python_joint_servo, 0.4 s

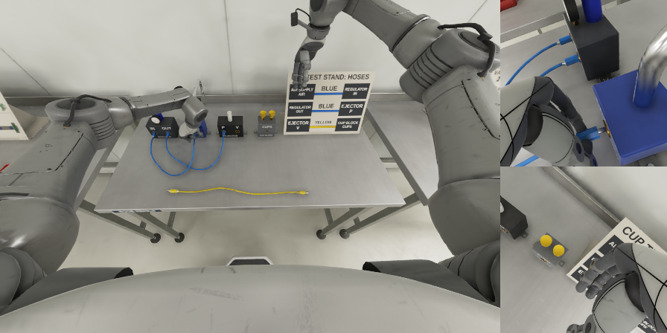R joints 84 44 -62 51 -96 94 -159, 725 -201 1166, -52 -2 -86, 86 4 -52, 43, tips 14 21 134, 25 80 135, 7 80 135, -11 81 131. L joints 70 39 -83 58 -118 76 -37, 747 265 878, 29 -21 -93, 8 -97 24, 0, tips 18 -39 121, 19 -62 121, 7 -48 68, -11 -47 60. Torso joints 818. Base. Camera 130 -1 1505, 56 -1 -83, -2 -100 0
right.servo_j([1.473, 0.765, -1.081, 0.888, -1.681, 1.636, -2.777])
right.gripper.move(0.043)
right.move_thumb(0.014, 0.021, 0.134)
right.move_index(0.025, 0.080, 0.135)
right.move_middle(0.007, 0.080, 0.135)
right.move_ring(-0.011, 0.081, 0.131)
left.servo_j([1.223, 0.687, -1.455, 1.010, -2.063, 1.318, -0.653])
left.gripper.move(0.000)
left.move_thumb(0.018, -0.039, 0.121)
left.move_index(0.019, -0.062, 0.121)
left.move_middle(0.007, -0.048, 0.068)
left.move_ring(-0.011, -0.047, 0.060)
torso.move(0.818)
base.move(0.000, 0.000, 0.000)

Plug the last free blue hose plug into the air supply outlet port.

right.servo_j([1.473, 0.763, -1.081, 0.883, -1.681, 1.635, -2.780])
right.move_thumb(0.013, 0.021, 0.134)
right.move_index(0.025, 0.079, 0.135)
right.move_ring(-0.011, 0.080, 0.131)
left.servo_j([1.224, 0.676, -1.453, 0.984, -2.062, 1.311, -0.668])
left.move_thumb(0.022, -0.071, 0.104)
left.move_index(0.025, -0.035, 0.102)
left.move_ring(-0.011, -0.046, 0.061)
